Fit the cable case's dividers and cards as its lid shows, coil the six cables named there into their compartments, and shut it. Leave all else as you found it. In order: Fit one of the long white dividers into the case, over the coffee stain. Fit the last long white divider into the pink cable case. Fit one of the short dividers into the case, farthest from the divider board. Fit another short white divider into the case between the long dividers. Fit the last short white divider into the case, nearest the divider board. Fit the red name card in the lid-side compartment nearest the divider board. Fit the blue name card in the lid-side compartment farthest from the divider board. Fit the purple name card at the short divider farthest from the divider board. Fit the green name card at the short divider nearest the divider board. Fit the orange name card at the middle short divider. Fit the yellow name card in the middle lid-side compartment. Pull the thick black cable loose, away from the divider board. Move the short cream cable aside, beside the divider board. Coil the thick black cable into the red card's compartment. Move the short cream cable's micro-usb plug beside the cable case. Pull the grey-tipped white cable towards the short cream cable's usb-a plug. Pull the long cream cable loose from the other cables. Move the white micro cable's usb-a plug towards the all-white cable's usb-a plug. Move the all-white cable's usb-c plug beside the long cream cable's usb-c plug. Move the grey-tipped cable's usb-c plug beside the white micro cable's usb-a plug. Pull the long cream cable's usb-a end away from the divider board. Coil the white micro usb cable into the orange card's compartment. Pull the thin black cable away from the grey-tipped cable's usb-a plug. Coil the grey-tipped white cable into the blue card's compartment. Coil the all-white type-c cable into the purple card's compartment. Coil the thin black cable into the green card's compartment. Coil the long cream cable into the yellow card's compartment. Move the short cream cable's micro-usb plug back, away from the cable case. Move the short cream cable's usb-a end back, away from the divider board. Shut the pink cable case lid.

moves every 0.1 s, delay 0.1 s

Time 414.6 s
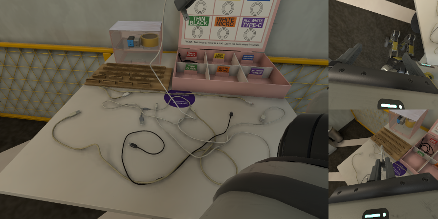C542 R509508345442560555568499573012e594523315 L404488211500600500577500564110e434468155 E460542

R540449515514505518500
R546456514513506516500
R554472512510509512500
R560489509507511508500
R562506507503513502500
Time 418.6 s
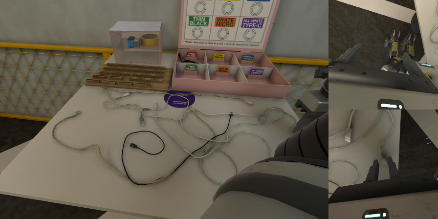C542 R595582317500600500600500499024e611544249 L404488211500600500577500564110e434468155 E460542

R500475499e505473502
R500483500e504474498
R500491501e502484499
hold
hold
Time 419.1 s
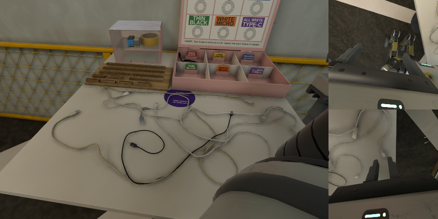C542 R595572317500600500600500499024e613536250 L404488211500600500577500564110e434468156 E460542

hold
R496491501e501488503
R490482504500501500500e503479506
R473485511500502500500e505480520
R456493519500503500500e504476534
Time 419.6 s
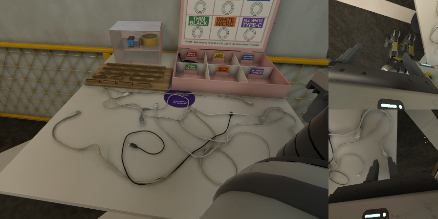C542 R593568318500600500600500498024e613531251 L404488211500600500577500564110e434468156 E460542

R447498523500503500500e503479545
R444500522500503500526
R443501520500503501500
R442503517500503501500
R441506514500503500500
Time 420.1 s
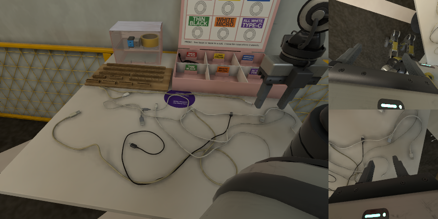C542 R566567328501600500600499493050e613523275 L404488211500600500577500564110e434468155 E460542

R439509511500503500500
R439510509500503501500
R439511508500503501500
R441511508501503501500
R446510507501503500500
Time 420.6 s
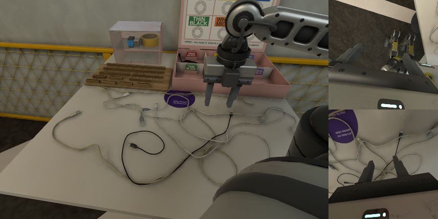C542 R534571334500600499599499488050e600526308 L404488211500600500577500564110e434468155 E460542

R459507505
R472505503500501501500
R486503502
hold
R500500500500500500500
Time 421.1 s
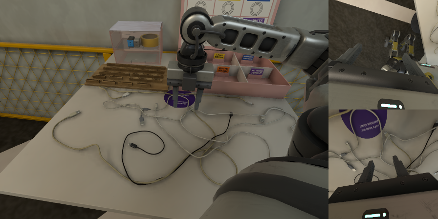C542 R515575337500600500599500485050e585532324 L404488211500600500577500564110e434468155 E460542

hold
R498499501500500500471
R487499507
R473497514500499500500e473504518
R459490522500497500500e457502525
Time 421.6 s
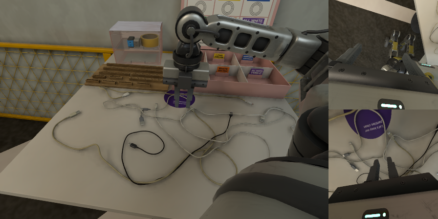C542 R511575339500600500599500485021e583532326 L404488211500600500577500564110e434468155 E460542

R453485525500495500500
R459496521500495500500
R471513515500496500500
R485523508
R495524503
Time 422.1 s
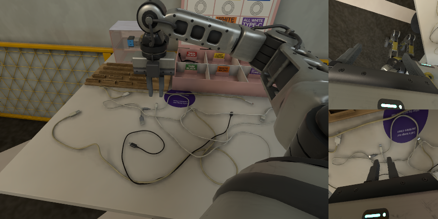C542 R492574349501600499600499492021e562534336 L404488211500600500577500564110e434468156 E460542

R500516500
hold
hold
hold
R501506506501501500497
R502512511501502500500
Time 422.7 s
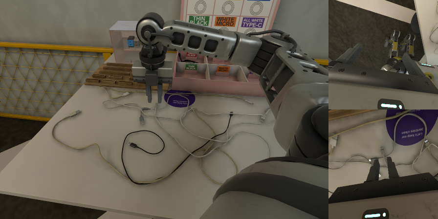C542 R491580349500600500600500492021e561536336 L404488211500600500577500564110e434468156 E460542

R503515511500502500500
R502514509500502500500
R501513506
R500511502
R500507500
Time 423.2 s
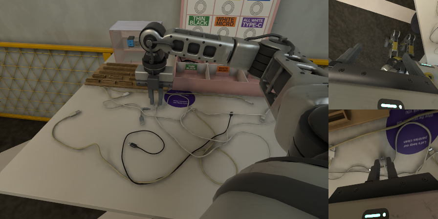C542 R492586354500600500599500489018e561538335 L404488211500600500577500564110e434468156 E460542

R500502500500500501482
hold
hold
hold
R500498500
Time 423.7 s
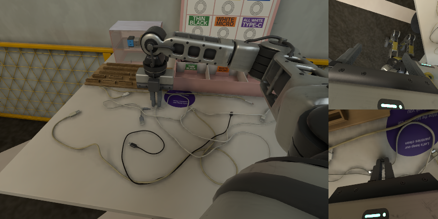C542 R492588354500600500599500489009e562539335 L404488211500600500577500564110e434468156 E460542

R501490499500503500500
R504483498500509500500
R510487496500523500500
R516496493500537500500
R519502490500544500500
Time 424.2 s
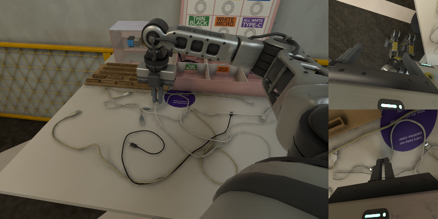C542 R494583353499600501596501473009e564537335 L404488211500600500577500564110e434468156 E460542

R520505488499545500500
R520508486499544500500
R519509485500542500500
R514508487500534500500
R510506491499524500510
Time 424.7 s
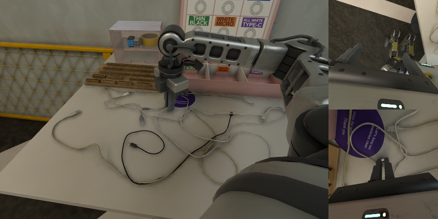C542 R504586346500600501548501412009e575537330 L404488211500600500577500564110e434468156 E460542

R505503495499513500500
hold
R500500500
R500499501500500500500
R500491500e499493501
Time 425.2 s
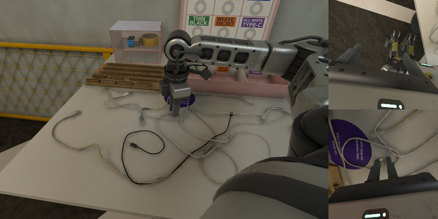C542 R507588344500600500527500404019e578536328 L404488211500600500577500564110e434468156 E460542

R500481500e499493501
R500473500e497493502
R500471500
R500475500
R500482500
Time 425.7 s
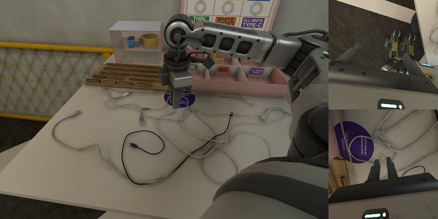C542 R507577344500600501527501404019e577533329 L404488211500600500577500564110e434468155 E460542

R500491500
hold
hold
R498500500500499500503
R490500501500495500500
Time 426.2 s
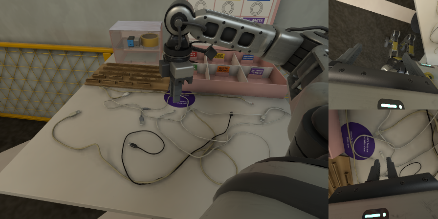C542 R507573344500600500527501404019e577533329 L404488211500600500577500564110e434468156 E460542

R481499503500488500500
R482498504500473500500
R488497503501460500500
R492497503501453500500
R492497502500451499500
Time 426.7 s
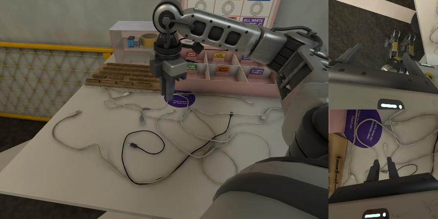C542 R500572345500600500560501420022e570534333 L404488211500600500577500564110e434468156 E460542

R492497502500451499500
R492496502500451500500
R492496502500451500500
R492497503500451500500e492497503
R492497503500451500500e491497503
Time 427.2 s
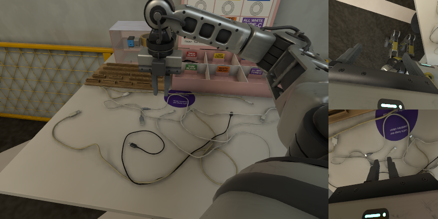C542 R496570346500600500600500496022e565534335 L404488211500600500577500564110e434468156 E460542

R492496502501451500500e491497503
R492497502501451500500
R492497502500451500500
R492496503500451500500
R492499502500453500500
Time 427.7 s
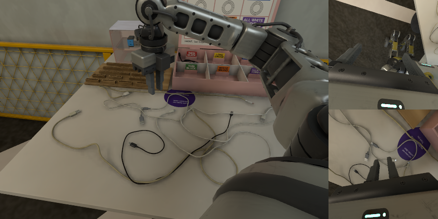C542 R492568348500600501565500576022e561533336 L404488211500600500577500564110e434468156 E460542

R494511502500461500500
R495523502500472500500
R497528501500485500500
R499526500
R501516500501499500500
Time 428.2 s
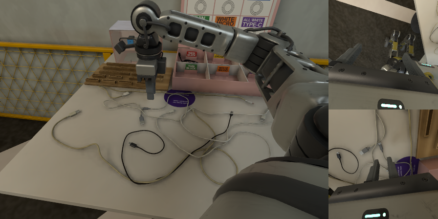C542 R489575349500600500510500599022e558535336 L404488211500600500577500564110e434468156 E460542

hold
R500500500500500500500
R500500500
R499501500
R494506500
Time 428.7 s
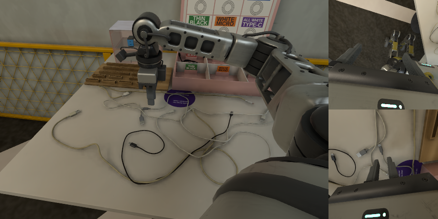C542 R489579349500600501509499600022e559537336 L404488211500600500577500564110e434468156 E460542

R489512500
R488515500499501500500
R490514501
R494513501
R497511500
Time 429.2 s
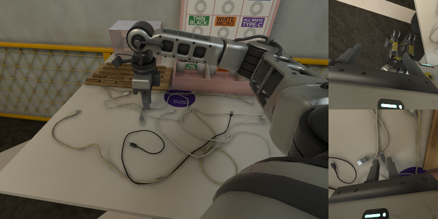C542 R484585349500600500510500599022e555539337 L404488211500600500577500564110e434468156 E460542

R499507500
R500503500500500500478
hold
hold
hold
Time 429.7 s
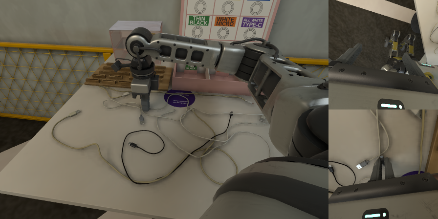C542 R484587349500600499510501599009e554540337 L404488211500600500577500564110e434468156 E460542

R500500501
R501488501
R502473501501503500500
R509458501504512504500
R518452503507523507500
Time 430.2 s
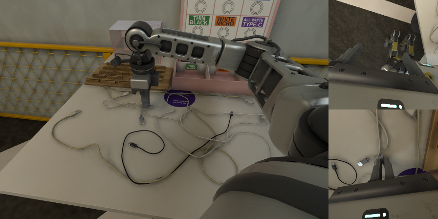C542 R484582349500600500512500599009e554538337 L404488211500600500577500564110e434468156 E460542

R526448504509531510500e534479492
R531447503509536513500
R534448499510535516500
R536449496510532518500
R538451494510530519500
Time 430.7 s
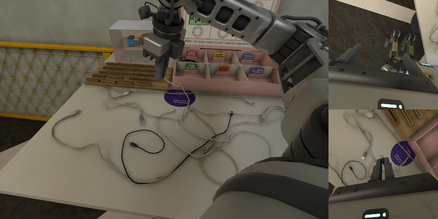C542 R498555350484597521562494578009e573529331 L404487211500600500577500564110e434468156 E460542

R539452493509530520500
R543457490505531522500
R547464487501533524500
R551474484495536527500
R552483483490537529500
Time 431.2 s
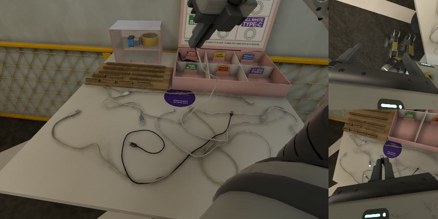C542 R520531345469583547593518531009e597526313 L404487211500600500577500564110e434468156 E460542

R553494483486537527500
R552503484484537523500
R550514486482539515500
R549522488480540508500e508502462
R548531489477541500500e504492475
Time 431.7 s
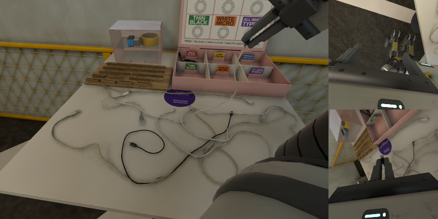C542 R547529337468580551573555460009e613531280 L404487211500600500577500564110e434468156 E460542

R547538490475541494500e503479478
R544542490475542493500e502468476
R541544489478543495500
R536548488483544500500
R531551488488546503500
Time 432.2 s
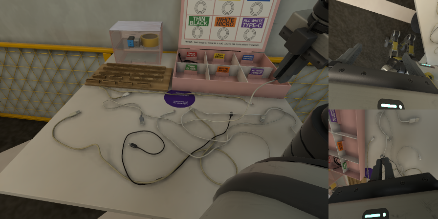C542 R571550331503597523519522404009e614521267 L404488211500600500577500564110e434468155 E460542

R526552487492546506500e499500480
R521550486494542506500e500504480
R512546482496535506500e499506480
R505540479496528504500e499505482
R500531480497520503500
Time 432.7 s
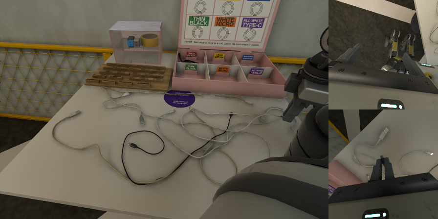C542 R584577323503600504445505417009e613520256 L404488211500600500577500564110e434468155 E460542

R499523485498514503511
R499513491499507502500
hold
R500500500500500500500
R500498501
